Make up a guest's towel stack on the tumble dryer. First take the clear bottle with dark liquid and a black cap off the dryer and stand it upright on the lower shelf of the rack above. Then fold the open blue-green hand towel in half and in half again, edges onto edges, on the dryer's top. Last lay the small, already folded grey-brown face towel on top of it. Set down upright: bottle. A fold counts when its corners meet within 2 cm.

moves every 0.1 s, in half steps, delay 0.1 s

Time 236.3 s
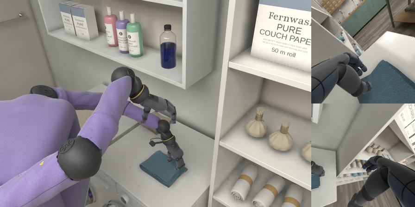C535 R497641421500600499600500505082t517489604i526592607m507592607e453606346 L513749471494600506430491570029t516481605i526437606m507437606e435677505

L533502517507506505500
L526500512507504503500
L511500504
hold
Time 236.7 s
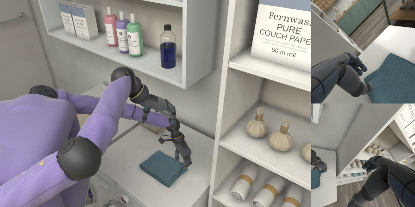C535 R497641421500600499600500505082t517489604i526592607m507592607e453606346 L520750475490599511434485573030t516483606i526437606m507437606e443676491

hold
hold
hold
hold
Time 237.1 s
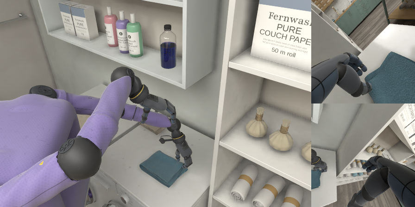C535 R497641421500600499600500505082t517489604i526592607m507592607e453606346 L521751475490599511434485573030t516483606i526437606m507437606e444676490

hold
L495494497
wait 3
R497500496
R497508496e502512502 L496494499e503502506
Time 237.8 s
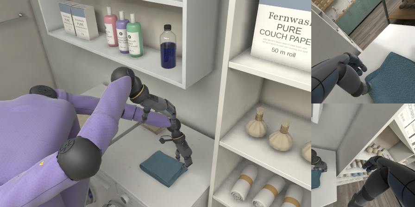C535 R497641421500600499600500505082t517489604i526592607m507592607e453606346 L521751475490599511434485573030t516483606i526437606m507437606e444676490

R497516496e504522501 Le501508518
R498524498e504530501 Le498516525
R498528498e504534501 L495494497e498518525
R497532496e504536501 Le500518524
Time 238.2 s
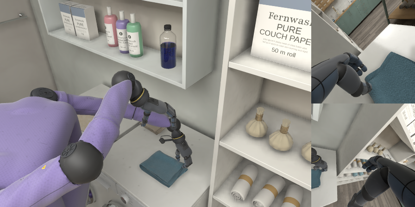C535 R497645421500600499600500505082t517489604i526592607m507592607e454610346 L521751475490599512434485573030t516483606i526437606m507437606e443678494

R497532496e506538499 Le500520524
R497534496e506540501 L496496499500502500500e501522522
R497530496e504536501 Le503520518
R495526497e504532501 L495496497e502518514
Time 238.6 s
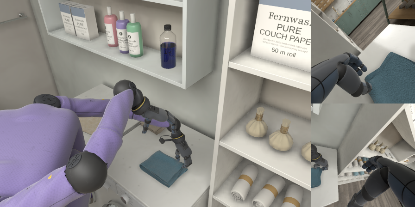C535 R497653421500600499600500505082t517489604i526592607m507592607e455618346 L521750475490599512434485574030t516483606i526437606m507437606e442682501

R495520497e504526501 Le504516510
R495514497e504518501 L497498496
L498498498
hold
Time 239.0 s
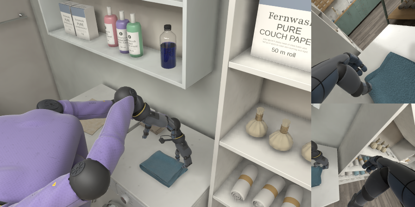C535 R497658421500600499600500505082t517489604i526592607m507592607e456623346 L520751475490599512434485574030t516483606i526437606m507437606e442686504

R498498498
hold
hold
L498510498
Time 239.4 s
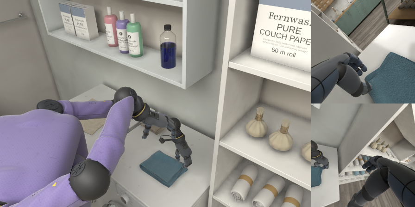C535 R497658421500600499600500505082t517489604i526592607m507592607e456623346 L520750475490599512434485574030t516483606i526437606m507437606e442686504

L498520498
L496524499500500502500
L498524498
L498524498
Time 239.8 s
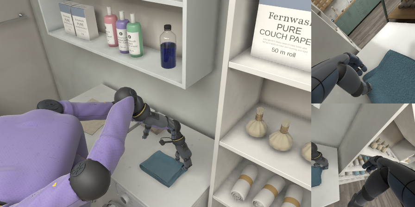C535 R497658421500600499600500505082t517489604i526592607m507592607e456623346 L520755475490599512434484574030t516483606i526437606m507437606e442688502

L498524498
L497524496
L498522498
L496512499
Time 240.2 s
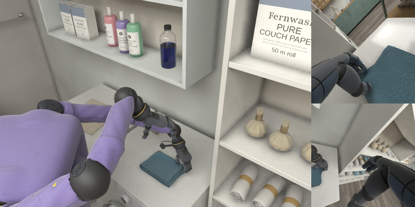C535 R497658421500600499600500505082t517489604i526592607m507592607e456623346 L521761475489599511434484574030t516483606i526437606m507437606e443691499

Lt501500500
hold
hold
Lt502486500
Lt502485500
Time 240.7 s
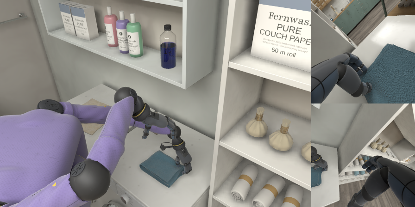C535 R497658421500600499600500505082t517489604i526592607m507592607e456623346 L521762475489599512434484574030t516483605i526437606m507437606e443691498

hold
hold
hold
hold
hold
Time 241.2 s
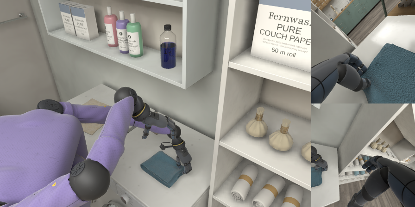C535 R497658421500600499600500505082t517489604i526592607m507592607e456623346 L521762475489599512434484574021t518473607i526437606m507437606e443691498

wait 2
L497478496
L496454499500498500500
L491440509498492498500
L484436525495484497500
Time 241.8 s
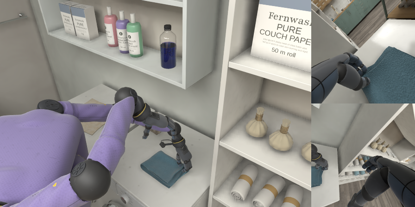C535 R497659421500600499600500505082t517489604i526592607m507592607e456623346 L520756475489599511433484573017t518469606i526437606m507437606e443689501

L477446536495476495500e463472563
L473460545495470493500
L473464549493468491500
L475468545493472493500
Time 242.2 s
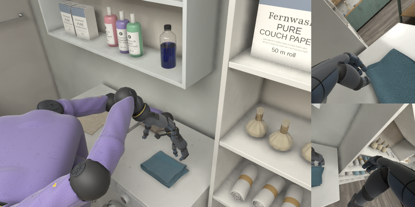C535 R497658421500600499600500505082t517489604i526592607m507592607e456623346 L516746484493600506420491559016t518468605i526437606m507437606e434684515

L484480525495484497500
L493492505
hold
hold
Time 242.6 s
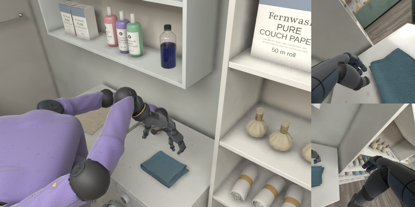C535 R497658421500600499600500505082t517489604i526592607m507592607e456623346 L514743489495600502414495550016t518468605i526437606m507437606e428681521

hold
hold
hold
L500498498
hold
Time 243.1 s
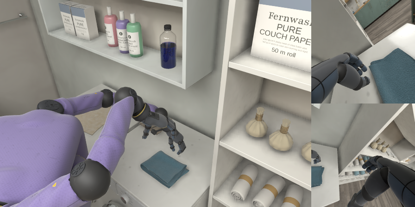C535 R497658421500600499600500505082t517489604i526592607m507592607e456623346 L514743489495600502414494551016t518468605i526437606m507437606e428682521

hold
hold
L486496529502484498500t498521500i500494500m500494500
L475496559501468496500t498533500i500482500m500482500
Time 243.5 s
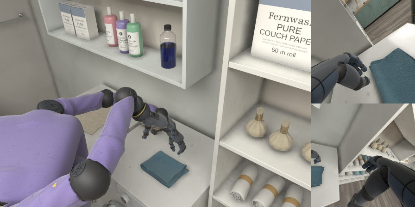C535 R497658421500600499600500505082t517489604i526592607m507592607e456623346 L514743490495600502413495549016t518468606i526437606m507437606e428682521

L471498569501464494500t499540499i500471500m500473501
L472498567501464494500t500533495i500471496m500473497
L474496565499466496500i500480496m500480496
L474498565499466496500t500511495
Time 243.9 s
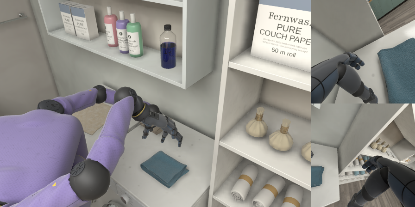C535 R496658421500600499600500505082t517489604i526592607m507592607e456623346 L508743506499600502403498524083t517510604i526408606m507408606e418679528

L474498567501464496500t500504498
L472498567501464496500i500499500m500499500
L474496567501466496500
L472498567501466496500e474486512
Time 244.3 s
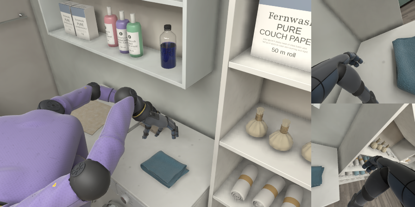C535 R497658421500600499600500505082t517489604i526592607m507592607e456623346 L502743521501600502400502497083t517516602i526402603m507402603e409677533

L474496565501466496500
L474496565501464496500
L472498567501464496500
L472498567501464496500
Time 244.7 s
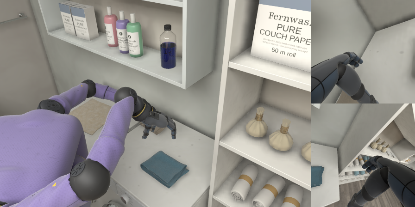C535 R497658421500600499600500505082t517489604i526592607m507592607e456623346 L497743536504600504405505470083t517517601i526402603m507402603e403675536

L474498565501466496500
L474498567501466496500
L474498567501464496500
L474496567501464494500
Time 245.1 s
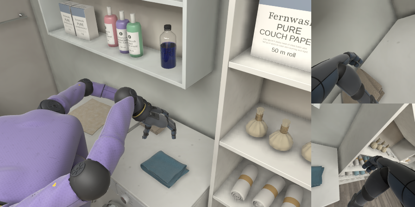C535 R497658421500600499600500505082t517489604i526592607m507592607e456623346 L492743552506600506416509446083t517517601i526402603m507402603e399674537

L472496567501466494500
L475498561501468496500
L483498535502480498500
L493496509
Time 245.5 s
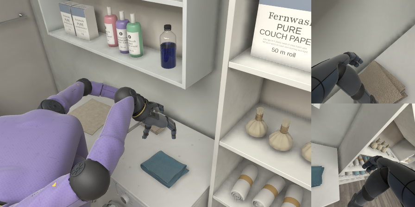C535 R497658421500600499600500505082t517489604i526592607m507592607e456623346 L487743566509599508433512427083t517517601i526402603m507402603e397673537

hold
L497496496500500500500
L501496492500502500500t500496502i500507503m500507503
L511496470498514502500t500488504i500513503m500513503
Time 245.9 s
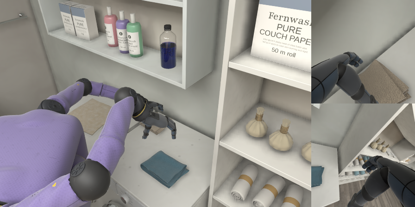C535 R497658421500600499600500505082t517489604i526592607m507592607e456623346 L486743566509599509433512426083t517517601i526402603m507402603e397673537

L525494443499528504500t500488504
L530494432499534506500i500510501m500510501
L529494431499536506500i500513500m500513500
L529494431499536504500t500498501i500512500m500512500e523502494
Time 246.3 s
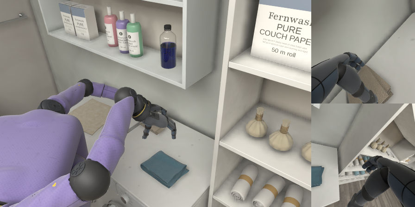C535 R497658421500600499600500505082t517489604i526592607m507592607e456623346 L492743555506600506419508442074t517505605i526416606m507416606e399674537

L529494431499536504500t500498500i500512500m500512500
L530492432499534504500t500494500i500512500m500512500
L530494432499534504500t500488500i500512500m500512500
L530494432499534504500t500488500i500512500m500512500
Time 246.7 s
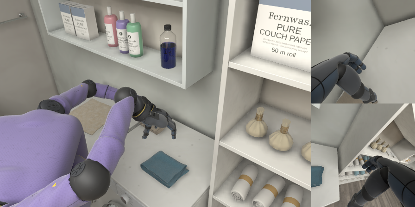C535 R497658421500600499600500505082t517489604i526592607m507592607e456623346 L499743540503600504406504466054t517501606i526431607m507431607e404675535

L530496432499534506500t500489500i500512500m500512500
L530494432499534506500t500489500i500505500m500505500
L528494433499534504500t500489500i500505500m500505500
L528496433499536504500t500489500
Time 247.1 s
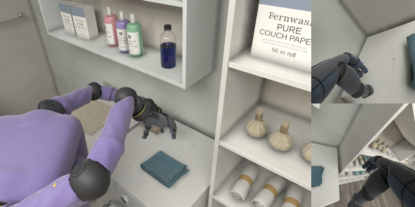C535 R497658421500600499600500505082t517489604i526592607m507592607e456623346 L506742525499600502400500491029t517487606i526442607m507442607e411677532

L528498433499536506500i500501500m500501500
L526500433499534506500t500493498i500506498m500504499
L524502433501534504500t500496500i500501500m500501500e546508470
L522504434501534504500t500492498i500506498m500503499e546508468
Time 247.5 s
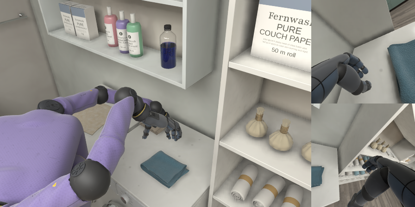C535 R497658421500600499600500505082t517489604i526592607m507592607e456623346 L512743511495600502402495518016t517477605i526446606m507446606e420680527

L520506434501534506500t501484495i500510495m500505498e547512464
L518510434503534506500t500498500i500501500m500499500
L518510436503534504500t500504502i500496502m500496502
L518512436503534504500t499508503m500494502
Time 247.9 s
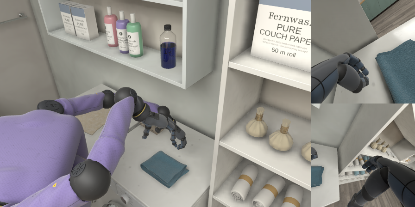C535 R497658421500600499600500505082t517489604i526592607m507592607e456623346 L517745496492600505410491543003t517468603i526450605m507450605e429682520

L516514437505534505500i500496501
L514514437505534505500
L514514435503536504500
L514516435503536504500
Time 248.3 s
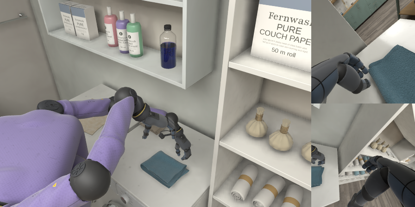C535 R497658421500600499600500505082t517489604i526592607m507592607e456623346 L521749483489599509426486565014t517475606i526445606m507445606e439685509

L513516441505532505500
L506508463505518503500
L500500486502506500500
hold
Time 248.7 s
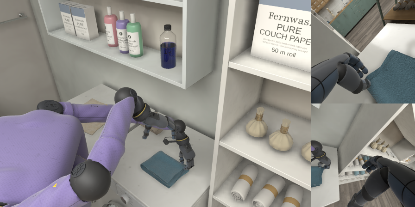C535 R497658421500600499600500505082t517489604i526592607m507592607e456623346 L524753473489598514440482578014t517475606i526445606m507445606e447687496

L496496499
L496498499
L498510498
L498522498
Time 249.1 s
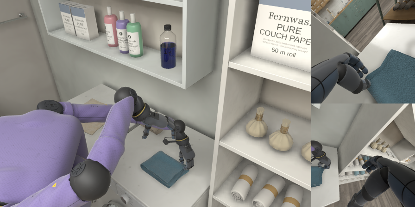C535 R497658421500600499600500505082t517489604i526592607m507592607e456623346 L524753473489598514440482578014t517475606i526445606m507445606e447687496

L498528498
L496528499
L495526497
L496524499
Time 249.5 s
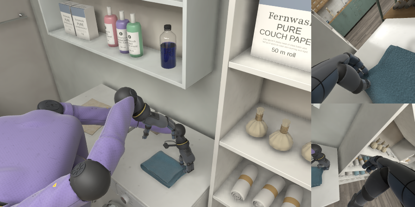C535 R497658421500600499600500505082t517489604i526592607m507592607e456623346 L524760473489598514440482578014t517475606i526445606m507445606e447690492

L495514497
L496504499
hold
hold
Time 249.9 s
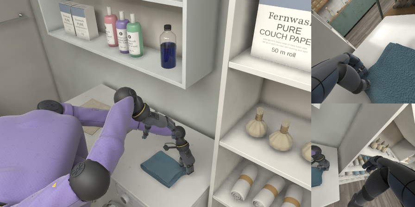C535 R496658421500600499600500505082t517489604i526592607m507592607e456623346 L524762473489598514440483578014t517475606i526445606m507445606e448691489

Lt501494500
Lt502485497
Lt502485497
hold
hold
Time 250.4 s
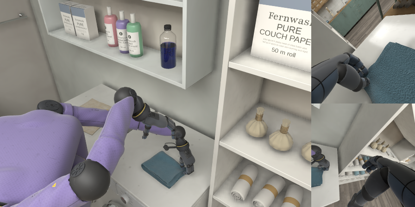C535 R496658421500600499600500505082t517489604i526592607m507592607e456623346 L524762473489598514440482578008t518468605i526445606m507445606e448691489

hold
hold
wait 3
L495480497
L493458495
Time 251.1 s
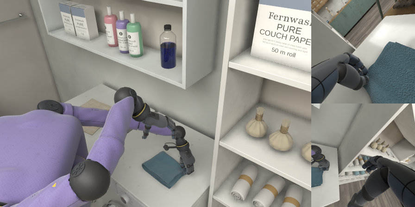C535 R496658421500600499600500505082t517489604i526592607m507592607e456623346 L524762473489598514440482578005t518465604i526444606m507444606e448691489

L483450484500496500500e487476547
L469456470500494500500
L450472451500490500500
L437490437498486502500
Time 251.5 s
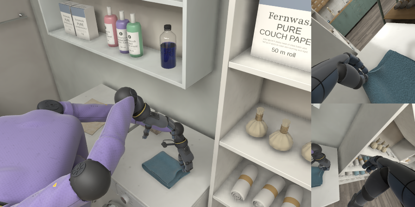C535 R497658421500600499600500505082t517489604i526592607m507592607e456623346 L521754470489598514438482576001t519460603i526444606m507444606e445687499

L432496432498486502500
L439496435500486500500
L461498460
L485498484
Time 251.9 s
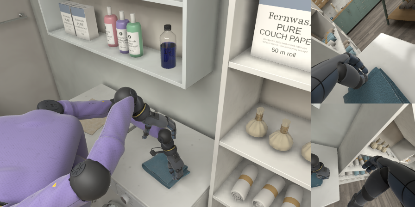C535 R497658421500600499600500505082t517489604i526592607m507592607e456623346 L508753456488598513430482569000t519460603i526444606m507444606e439687508

hold
hold
L497506494t498514503
L497516492t498515503
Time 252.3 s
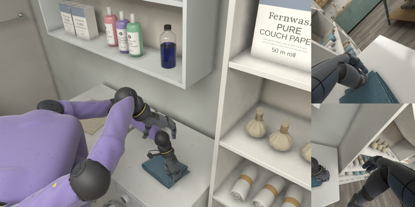C535 R497658421500600499600500505082t517489604i526592607m507592607e456623346 L506753455487598512429482569000t519460603i526444606m507444606e439687508

L497522492
L497520494
L497518496
L498518498
